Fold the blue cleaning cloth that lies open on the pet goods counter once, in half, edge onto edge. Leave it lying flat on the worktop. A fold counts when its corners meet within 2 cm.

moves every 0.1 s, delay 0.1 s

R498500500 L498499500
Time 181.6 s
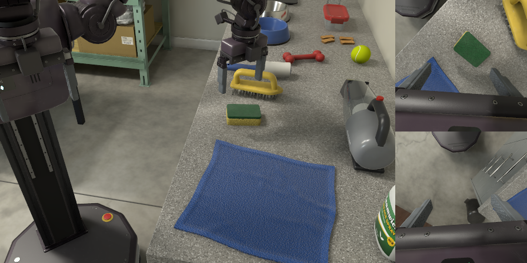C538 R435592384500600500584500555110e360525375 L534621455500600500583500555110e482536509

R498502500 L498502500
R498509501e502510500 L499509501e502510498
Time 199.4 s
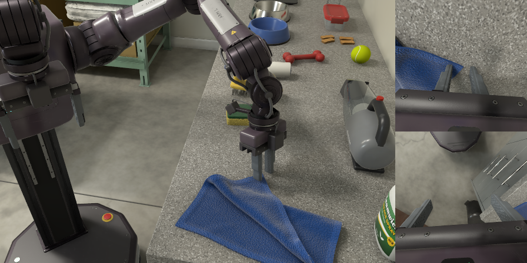C538 R435607384500600500584500555110e360540375 L545653403509598480575507566032e505569483

hold
hold
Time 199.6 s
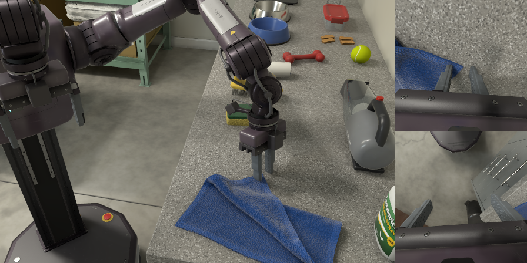C538 R435606384500600500584500555110e360540375 L545653403509597480575507566032e505569483

L496502498500500500468
L493502495
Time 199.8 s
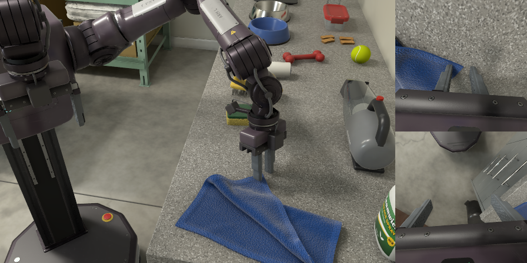C538 R435607384500600500584500555110e360540375 L545653403509598480575507566032e505569483

L491502494
L492502495
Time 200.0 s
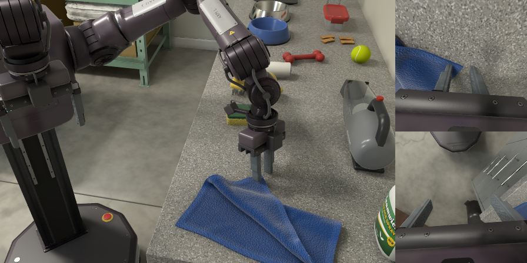C538 R436607384500600500584500555110e360540375 L544653402509597480575506566032e505569483

L494502497
L497502500
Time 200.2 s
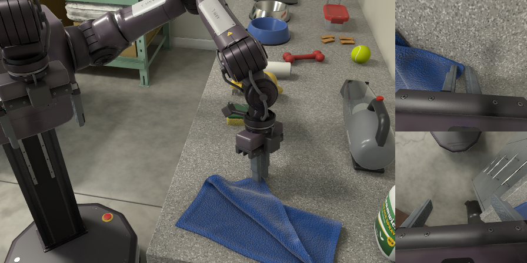C538 R435607384500600500584500555110e360540375 L543653401509597479575507566008e505569482

hold
hold
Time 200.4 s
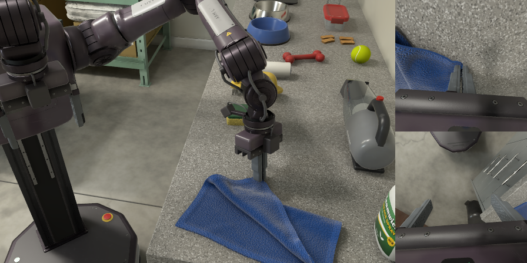C538 R435607384500600500584500555110e360540375 L542653400509597479575507566003e505569482

hold
hold
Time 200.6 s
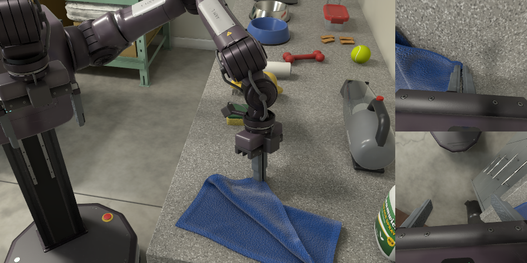C538 R435607384500600500584500555110e360540376 L542653401509597479575507566003e505569482

L495490500
L490475496
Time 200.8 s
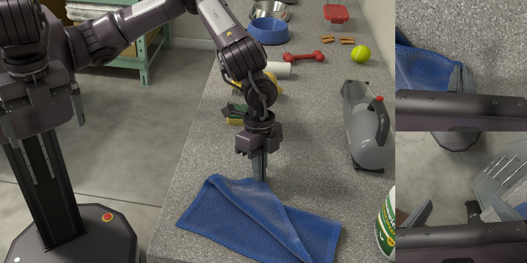C538 R435607384500600500584500555110e360540376 L542651401509597479575507566003e504568482

L482463490
L475457486
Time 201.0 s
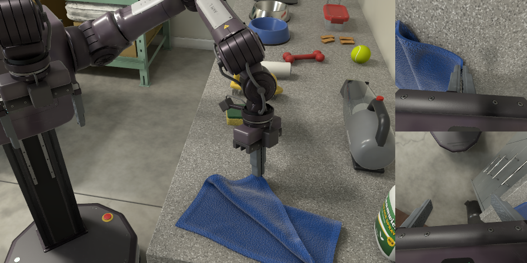C538 R436607384500600500584500555110e360540376 L540646399509597479575507566003e504567482

L470458483500499501500e491485489
L468462481
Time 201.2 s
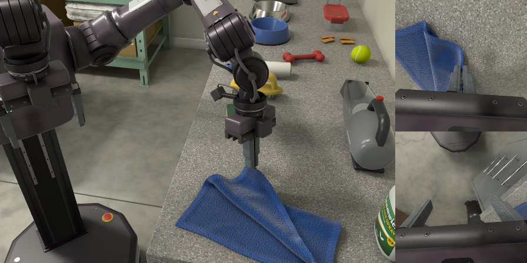C538 R435607384500600500584500555110e360540375 L534636396509597479575507566003e501562481

L467469480500500501500
L469477481
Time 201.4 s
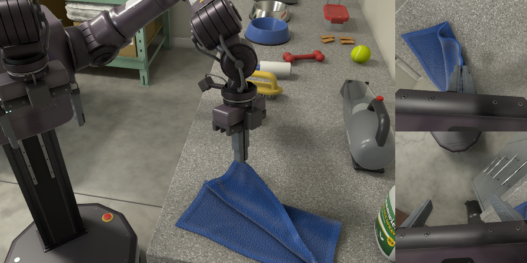C538 R435606384500600500584500555110e360540376 L527628391508597479574508567003e499559478

L480488489
L492495497
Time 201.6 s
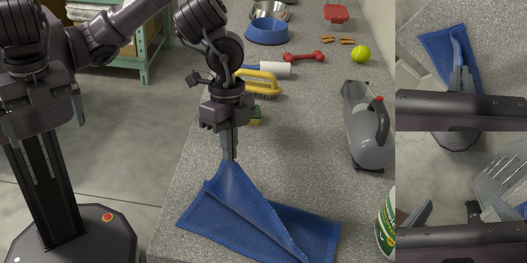C538 R435607384500600500584500555110e360540376 L521624387508598479575508566003e497556475

hold
L500499501499500500500
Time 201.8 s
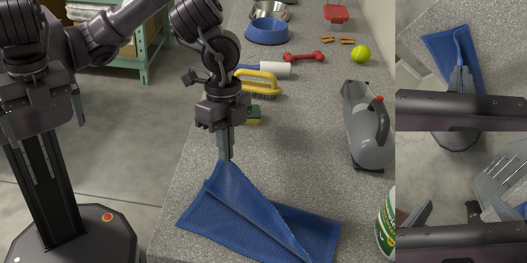C538 R435607384500600500584500555110e360540376 L520624387508598479574508566003e497556475

hold
hold
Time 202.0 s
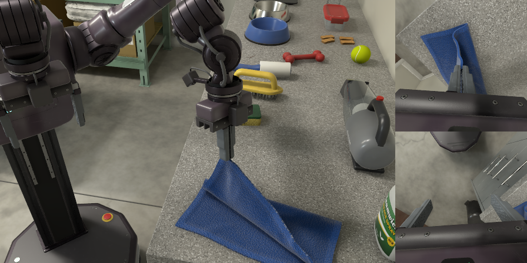C538 R436607384500600500584500555110e360540376 L521624387508597479574509566003e497556475

hold
hold
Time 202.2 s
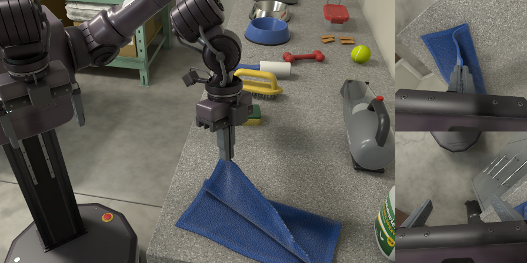C538 R435607384500600500584500555110e360540376 L520624387508597479574509566003e497556475

hold
hold
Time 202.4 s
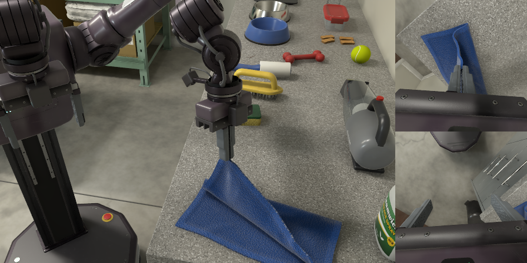C538 R435607384500600500584500555110e360540376 L520624387508597479575509566003e497556475

hold
L486504490
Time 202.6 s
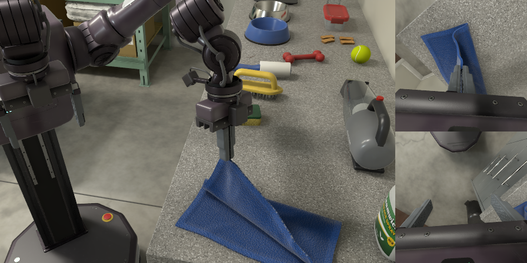C538 R435607384500600500584500555110e360540376 L521624387508597479575509566003e497556475

L474509479
L469515474500500500500
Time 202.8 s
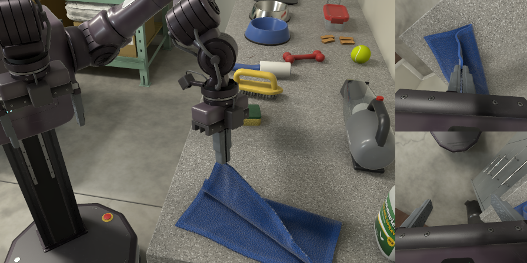C538 R435606384500600500584500555110e360540376 L515626383508597479574509566003e496555472

L470521475
L473528478499500501500e508516477
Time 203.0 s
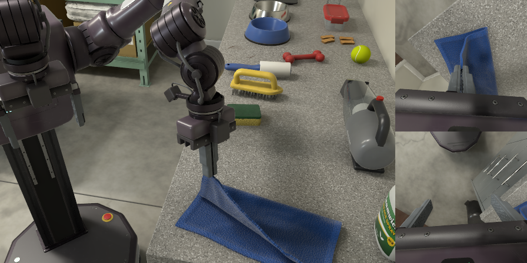C538 R435607384500600500584500555110e360540376 L510629378508597479574508566003e496556469

L476531481e510520478
L482531486
